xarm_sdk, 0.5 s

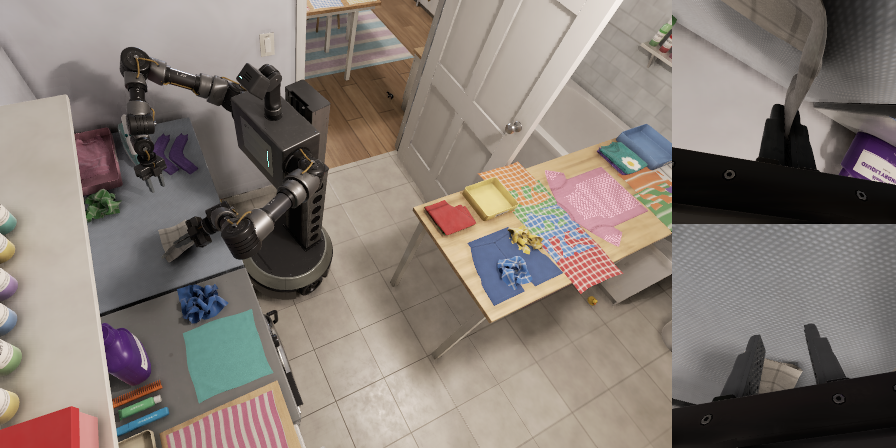R 509 -198 947, 11 18 -98, -96 -25 -15, 40. L 568 91 928, 85 -27 -44, 14 94 -30, 2. Base. Camera 675 984 2238, -42 -38 -83, -77 64 9
right.set_servo_cartesian([509.3, -198.4, 946.9, -171.3, 8.5, -74.1])
right.set_gripper_position(311)
left.set_servo_cartesian([567.8, 90.6, 928.4, -145.5, 57.5, -158.5])
left.set_gripper_position(18)
base.move(0.0, 0.0, 0.0)

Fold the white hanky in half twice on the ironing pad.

right.set_servo_cartesian([509.1, -198.7, 946.8, -171.3, 8.6, -74.1])
left.set_servo_cartesian([558.7, 59.3, 934.8, -183.1, 65.2, -201.5])
left.set_gripper_position(24)
